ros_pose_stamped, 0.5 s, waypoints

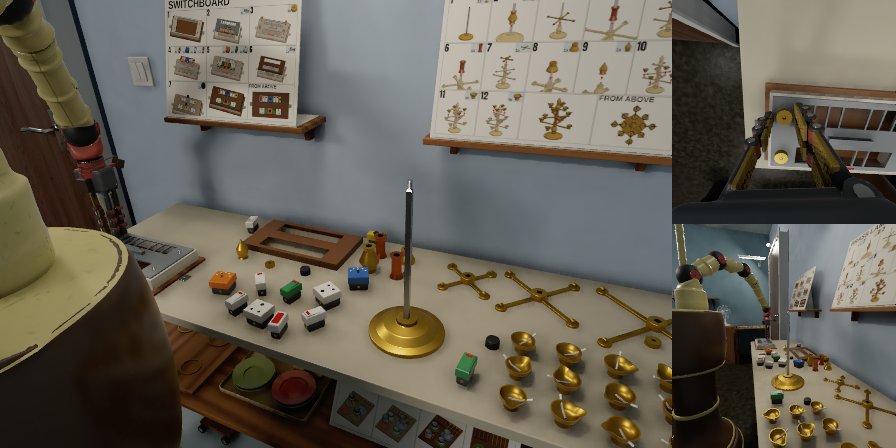R 602 406 64, 0 0 -100, -6 -100 0, 34. Base. Camera -256 -534 593, 85 28 -45, 29 -96 -5
pose: {position: {x: 0.6019, y: 0.4061, z: 0.0638}, orientation: {x: 1.000, y: -0.028, z: 0.000, w: 0.001}}
gripper: {position: 0.0340}
base: {forward: 0.0000, left: 0.0000, turn_left: 0.000}

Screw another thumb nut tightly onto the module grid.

pose: {position: {x: 0.6015, y: 0.4067, z: 0.0633}, orientation: {x: 0.990, y: 0.138, z: 0.001, w: 0.001}}
gripper: {position: 0.0151}
base: {forward: 0.0002, left: 0.0002, turn_left: 0.000}
